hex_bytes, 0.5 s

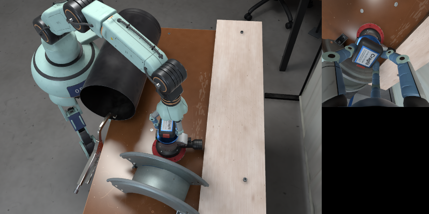R -28 919 588, 0 100 0, 99 0 -10, 48, tips 0 -54 147, 16 12 147, -17 12 147. Camera 1065, -6 81 59, 100 8 0

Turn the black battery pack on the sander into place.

7F17E487F800800800C4A800800800800800800800800800
